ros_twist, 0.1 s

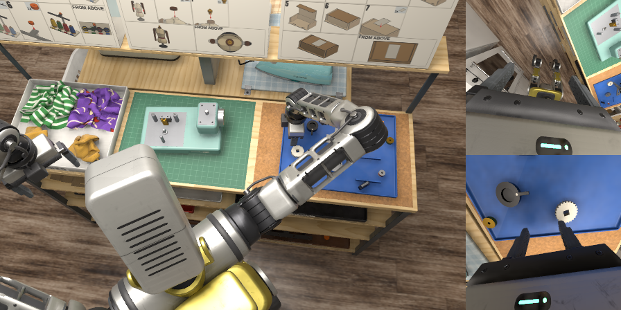R 256 -526 44, 0 1 -100, -78 62 0, 58. L 386 118 422, 0 0 -100, 0 -100 0, 110. Base. Camera -152 -64 1236, 36 -20 -91, -60 -80 -7

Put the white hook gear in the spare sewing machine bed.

right_twist: {linear: {x: -0.133, y: 0.046, z: 0.008}, angular: {x: 0.01, y: 0.00, z: 0.28}}
right_gripper: {position: 0.058}
left_twist: {linear: {x: 0.000, y: 0.000, z: 0.000}, angular: {x: 0.00, y: 0.00, z: 0.00}}
left_gripper: {position: 0.110}
cmd_vel: {linear: {x: 0.000, y: 0.000}, angular: {z: 0.00}}
